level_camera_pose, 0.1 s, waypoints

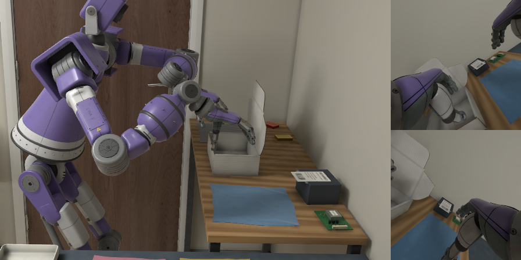R 147 545 1437, 26 97 2, 96 -26 8, 96, tips 15 -12 123, 21 106 124, 4 106 125, -13 107 122. L 92 545 1634, 26 97 2, -96 26 -8, 52, tips 15 -14 124, 21 -80 125, 4 -81 126, -12 -81 122. Base. Camera 748, 2 33 94, 100 -6 0
R537636609526597502596474508096t500500500i500500500m500500500r500500500 L523636658526597502404526492052t500500500i500500500m500500500r500500500 B500500500

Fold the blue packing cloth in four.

Lr500499500 B546470482
